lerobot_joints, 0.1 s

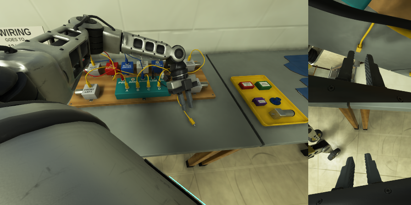R joints 87 93 -75 111 -75 87 143, 363 -395 201, 16 26 -95, 84 -54 0, 21. L joints 80 42 -101 90 127 -64 93, 406 88 53, -33 -59 -74, 87 -49 0, 22. Torso joints 445. Base. Head 35 53. Camera 100 43 450, 49 35 -80, 58 -82 0
{"right_j1.pos": 86.9, "right_j2.pos": 92.8, "right_j3.pos": -75.1, "right_j4.pos": 111.2, "right_j5.pos": -74.7, "right_j6.pos": 87.0, "right_j7.pos": 142.6, "right_grip.pos": 19, "left_j1.pos": 80.3, "left_j2.pos": 41.8, "left_j3.pos": -100.8, "left_j4.pos": 89.7, "left_j5.pos": 127.1, "left_j6.pos": -63.7, "left_j7.pos": 93.2, "left_grip.pos": 20, "t1.pos": 445.2, "forward.pos": 0.0, "left.pos": 0.0, "turn_left.pos": 0.0, "pan.pos": 35.2, "tilt.pos": 53.3}

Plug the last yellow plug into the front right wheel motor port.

{"right_j1.pos": 86.8, "right_j2.pos": 92.9, "right_j3.pos": -75.1, "right_j4.pos": 111.2, "right_j5.pos": -74.6, "right_j6.pos": 86.9, "right_j7.pos": 142.5, "right_grip.pos": 19, "left_j1.pos": 79.4, "left_j2.pos": 40.7, "left_j3.pos": -101.3, "left_j4.pos": 91.7, "left_j5.pos": 125.5, "left_j6.pos": -60.2, "left_j7.pos": 96.2, "left_grip.pos": 20, "t1.pos": 445.1, "forward.pos": -0.2, "left.pos": 0.0, "turn_left.pos": 0.0, "pan.pos": 35.1, "tilt.pos": 53.3}
